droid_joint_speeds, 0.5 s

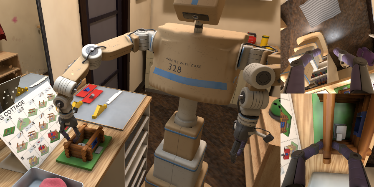R joints 84 31 -117 44 -69 17 5, 454 -433 98, -8 -3 -100, -20 98 -1, 16, tips 0 -16 146, 0 16 146. L joints 109 42 -104 110 -84 13 -37, 372 289 267, 0 0 -100, 97 -25 0, 29, tips 0 23 146, 0 -22 147. Torso joints 583. Base. Camera 1085 265 841, -78 -40 -48, -47 88 3

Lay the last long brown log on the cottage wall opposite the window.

[-0.03, -0.02, -0.01, -0.05, 0.02, 0.02, -0.01, 0.98, 0.000, -0.025, 0.010, 0.000, 0.038, 0.017, 0.00, 0.00, 0.00, -0.01, 0.00, 0.00, 0.00, 0.77, 0.000, 0.000, 0.000, 0.000, 0.000, 0.000, 0.000, 0.000, 0.000, 0.000]
